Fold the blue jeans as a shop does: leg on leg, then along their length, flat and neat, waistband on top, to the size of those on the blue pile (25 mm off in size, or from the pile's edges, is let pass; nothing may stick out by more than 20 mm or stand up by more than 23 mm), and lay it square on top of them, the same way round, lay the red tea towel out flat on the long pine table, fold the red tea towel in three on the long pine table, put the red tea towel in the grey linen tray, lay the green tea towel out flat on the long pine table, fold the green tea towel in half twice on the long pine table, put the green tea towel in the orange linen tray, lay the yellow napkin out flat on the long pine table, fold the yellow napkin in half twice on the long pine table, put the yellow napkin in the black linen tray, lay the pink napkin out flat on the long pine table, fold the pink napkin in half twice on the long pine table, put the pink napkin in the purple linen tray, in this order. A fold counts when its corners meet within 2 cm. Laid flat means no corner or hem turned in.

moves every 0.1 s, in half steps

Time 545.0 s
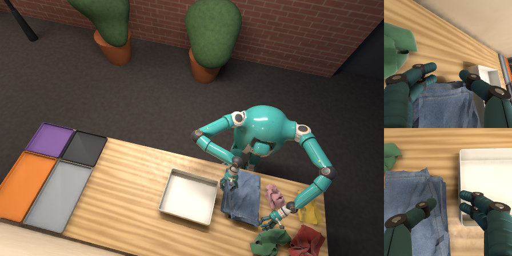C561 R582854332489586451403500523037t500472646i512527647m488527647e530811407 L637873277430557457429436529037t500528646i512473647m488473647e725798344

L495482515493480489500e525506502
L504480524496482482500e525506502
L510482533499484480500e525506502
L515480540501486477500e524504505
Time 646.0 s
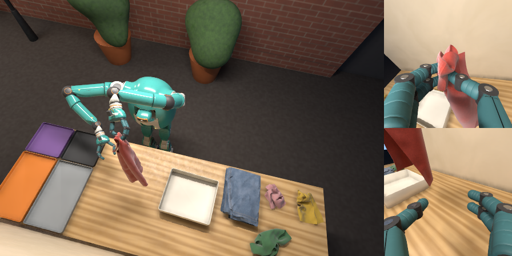C561 R375854388544526414411500455066t500458646i512541647m488541647e302807487 L426741368519534408406532492004t500506641i512484647m488487646e480754434

hold
hold
hold
hold
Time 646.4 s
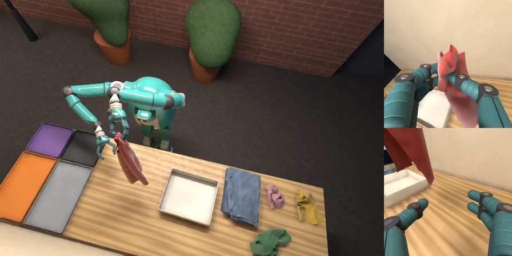C561 R375854388544526414411500455066t500458646i512541647m488541647e302807487 L426741368519534408406532492004t500506641i512484647m488487646e480754434

hold
hold
hold
hold
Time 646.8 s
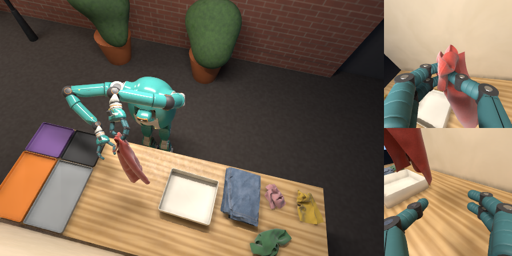C561 R375854388544526414411500455066t500458646i512541647m488541647e302807487 L426741368519534408406532492004t500506641i512484647m488487646e480754434

hold
hold
hold
hold
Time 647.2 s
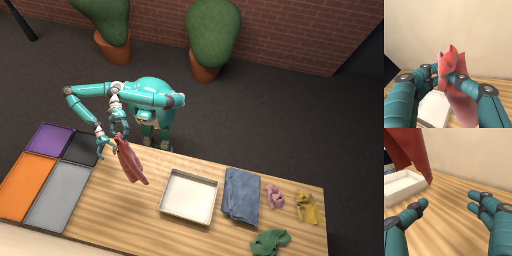C561 R375854388544526414411500455066t500458646i512541647m488541647e302807487 L426741368519534408406532492004t500506641i512484647m488487646e480754434

hold
hold
hold
hold
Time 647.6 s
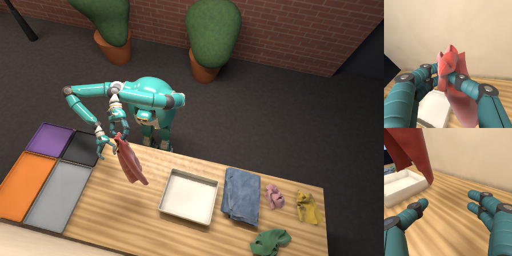C561 R375854388544526414411500455066t500458646i512541647m488541647e302807487 L426741368519534408406532492004t500506641i512484647m488487646e480754434

hold
hold
hold
hold
